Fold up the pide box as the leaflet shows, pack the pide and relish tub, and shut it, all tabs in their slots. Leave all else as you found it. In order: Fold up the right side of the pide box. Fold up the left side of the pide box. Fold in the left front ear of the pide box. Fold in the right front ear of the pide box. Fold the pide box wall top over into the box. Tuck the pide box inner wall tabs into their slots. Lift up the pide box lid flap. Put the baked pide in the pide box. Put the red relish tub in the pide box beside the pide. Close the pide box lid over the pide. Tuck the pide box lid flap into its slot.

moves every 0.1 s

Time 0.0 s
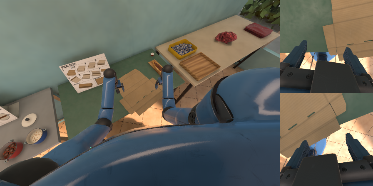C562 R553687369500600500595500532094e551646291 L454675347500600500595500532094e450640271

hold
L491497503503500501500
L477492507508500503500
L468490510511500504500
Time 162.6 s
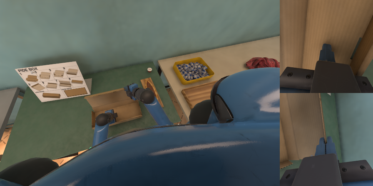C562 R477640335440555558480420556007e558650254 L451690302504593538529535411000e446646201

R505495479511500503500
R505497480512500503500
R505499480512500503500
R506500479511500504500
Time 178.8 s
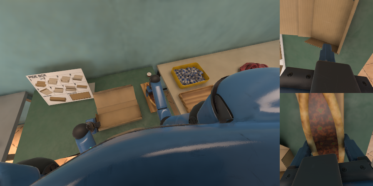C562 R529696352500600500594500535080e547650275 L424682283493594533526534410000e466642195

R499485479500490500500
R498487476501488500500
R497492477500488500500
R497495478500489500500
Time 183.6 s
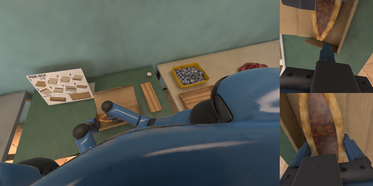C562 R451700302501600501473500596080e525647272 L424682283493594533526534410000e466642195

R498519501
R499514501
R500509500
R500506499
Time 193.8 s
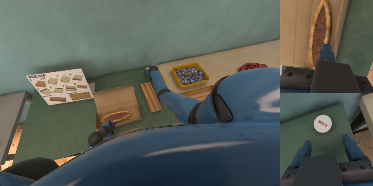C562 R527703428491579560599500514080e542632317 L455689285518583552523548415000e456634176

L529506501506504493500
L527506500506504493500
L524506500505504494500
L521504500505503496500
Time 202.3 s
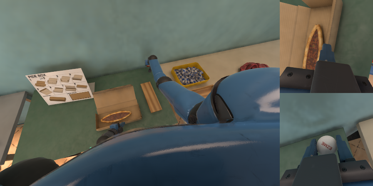C562 R524686443491580560599500514048e540619331 L470691286531574559523555420000e438632173

hold
hold
R502498486500499500500
R503496472500498500500
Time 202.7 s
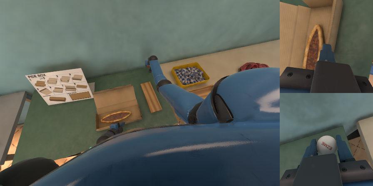C562 R525686438491580560599500515048e541623327 L470691285531574559523554419000e438632173

R503498465500497500500 L500499499
R503499464500495500500
R504502463500494500500
R504502463500493500500
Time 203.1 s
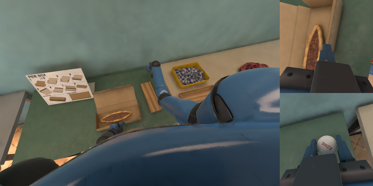C562 R526686423486580559597500523048e544637311 L470691286531574559523555420000e438632173

R503501463500492500500
R502499463500492500500
R501499462500491500500
R500501460500490500500
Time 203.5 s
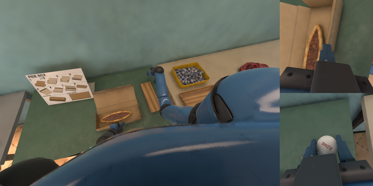C562 R527685406479580557593500536048e547645295 L470691285531574559523555420000e438632173

R500501460500489500500
R499500461499488500500
R497499461499488499500
R496499461499487499500
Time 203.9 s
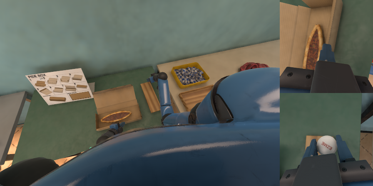C562 R527685388470580552586499552048e549649280 L470691285531574559523555420000e438632173

R495500462499487500500
R494500463500487500500
R494500465500486500500
R493500466499486500500
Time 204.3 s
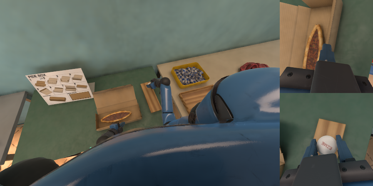C562 R524685372460580544573499568048e550651268 L470691286531574559523555420000e438632173

R492500466499486499500
R491500465499486499500
R490500465499485500500
R489501465500485500500
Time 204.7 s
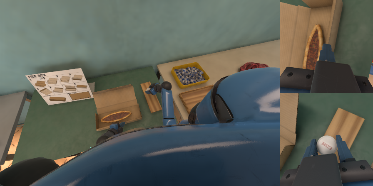C562 R520685356452581533556499583048e550651259 L470691286531574559523555420000e438632173

R489501466500485500500
R489500467499484500500
R488500469499484500500
R486500471500485500500
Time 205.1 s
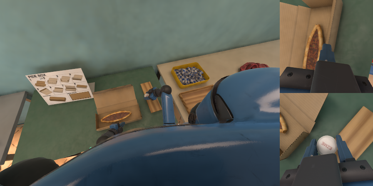C562 R515685342446582521535499594048e550650251 L470691286531574559523555420000e438632173

R486501472500485499500
R486501474500485499500
R486501476499485500500
R486501478499485500500
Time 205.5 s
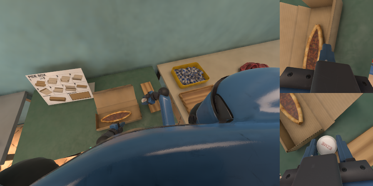C562 R508686330444582507512499599048e552650248 L470691286531574559523555420000e438632173

R484501479500485499500
R482501479500485499500
R480501479500485500500
R478502479500486500500
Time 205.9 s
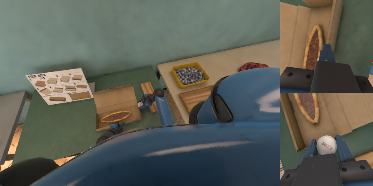C562 R500687321444583495489499599048e554650247 L470691286531574559523555420000e438632173

R475505480500486499500
R472509482500487498500
R479508488500491499500
R491503495500496500500
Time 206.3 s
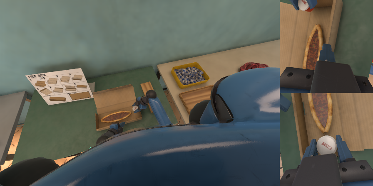C562 R490690314448584486473499596048e556650250 L470691285531574559523555420000e438632173

hold
hold
hold
R500501500
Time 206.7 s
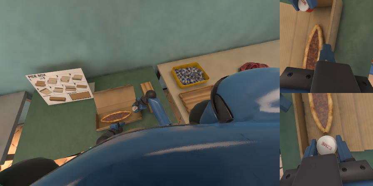C562 R490690314448584486472499596048e555650251 L470691286531574559523555420000e438632173

R497507500500500499500
R495514500500500498500
R494518501500500498500
R495519502501500498500
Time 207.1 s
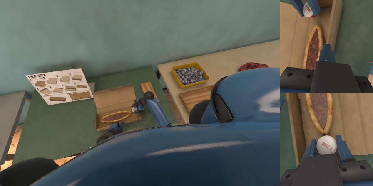C562 R488697314450585486472499596048e555650252 L470691286531574559523555420000e438632173

R497518501501500498500
R498516501501500498500
R499512501
R500508501
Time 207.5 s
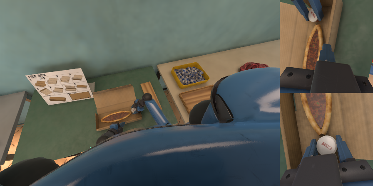C562 R487703315452587487472499596048e555650253 L470691286531574559523555420000e438632173

R500504500
hold
hold
R501502499
R501504499
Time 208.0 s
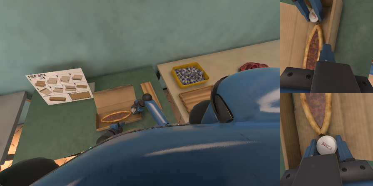C562 R487704315452587487472499596048e555650253 L470691286531574559523555420000e438632173

R500504500
R500503500
hold
hold
